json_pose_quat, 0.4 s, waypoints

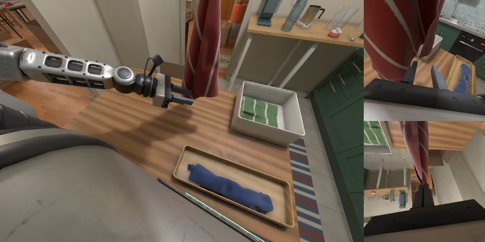R 454 155 1373, 61 28 -74, -43 91 0, 2. L 395 166 1040, 51 -77 -39, -84 -55 0, 36. Base. Head 29 54. Camera 104 35 1339, 51 28 -81, 48 -88 0
{"right": {"position": [0.454, 0.155, 1.373], "rotation": [0.349, -0.204, 0.911, 0.076], "gripper": 0.002}, "left": {"position": [0.395, 0.166, 1.040], "rotation": [0.262, 0.734, -0.396, 0.486], "gripper": 0.036}, "base": [0.000, 0.000, 0.000], "head": [0.500, 0.948]}

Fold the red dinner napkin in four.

{"right": {"position": [0.454, 0.155, 1.374], "rotation": [0.349, -0.205, 0.911, 0.075], "gripper": 0.000}, "left": {"position": [0.410, 0.173, 1.040], "gripper": 0.046}}
